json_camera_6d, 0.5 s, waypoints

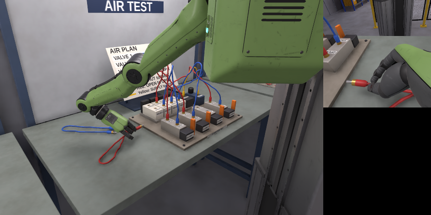R -128 98 955, 45 50 74, 69 34 -64, 0, tips 20 39 124, 21 54 125, 6 33 91, -12 68 122. Base. Camera 1361, 0 -92 -39
{"arm": {"position": [-0.128, 0.098, 0.955], "rotation": [0.572, -0.796, 0.196, 0.687, 0.336, -0.644], "gripper": 0.000, "thumb": [0.020, 0.039, 0.124], "index": [0.021, 0.054, 0.125], "middle": [0.006, 0.033, 0.091], "ring": [-0.012, 0.068, 0.122]}, "base": [0.000, 0.000, 0.000]}

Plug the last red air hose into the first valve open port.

{"arm": {"position": [-0.128, 0.107, 0.959], "rotation": [0.572, -0.796, 0.196, 0.687, 0.336, -0.644], "gripper": 0.000, "thumb": [0.020, 0.043, 0.123], "index": [0.020, 0.051, 0.123], "middle": [0.006, 0.033, 0.091], "ring": [-0.012, 0.068, 0.122]}, "base": [0.000, 0.000, 0.000]}
